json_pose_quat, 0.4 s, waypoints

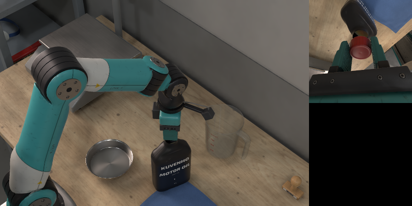R 622 -191 255, -1 -2 -100, -75 -66 2, 39. Camera 35 -784 1317, 44 49 -75, 73 -68 -2
{"arm": {"position": [0.622, -0.191, 0.255], "rotation": [0.010, 0.912, -0.409, 0.001], "gripper": 0.039}}

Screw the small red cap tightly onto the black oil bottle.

{"arm": {"position": [0.622, -0.191, 0.248], "rotation": [0.013, 0.912, -0.410, 0.003], "gripper": 0.029}}
